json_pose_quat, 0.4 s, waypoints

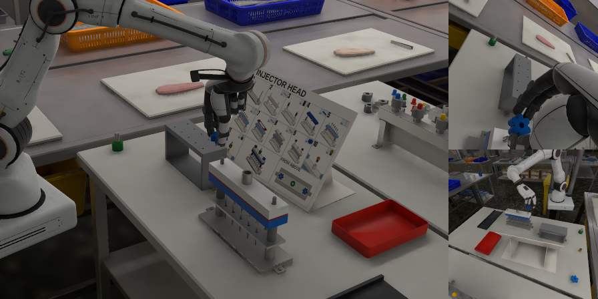R 494 -286 1098, 0 -1 -100, 48 88 -1, 32, tips 21 38 177, 34 90 178, 9 92 178, -14 61 79, -31 59 72. Base. Camera -519 -1332 1811, 62 63 -46, 72 -69 4
{"arm": {"position": [0.494, -0.286, 1.098], "rotation": [0.000, -0.245, -0.969, 0.004], "gripper": 0.032, "thumb": [0.021, 0.038, 0.177], "index": [0.034, 0.090, 0.178], "middle": [0.009, 0.092, 0.178], "ring": [-0.014, 0.061, 0.079], "little": [-0.031, 0.059, 0.072]}, "base": [0.000, 0.000, 0.000]}

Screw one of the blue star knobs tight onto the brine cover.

{"arm": {"position": [0.493, -0.293, 1.096], "rotation": [0.003, -0.245, -0.969, 0.008], "gripper": 0.017, "thumb": [0.021, 0.053, 0.173], "index": [0.033, 0.082, 0.175], "middle": [0.009, 0.085, 0.176], "ring": [-0.015, 0.062, 0.079]}}
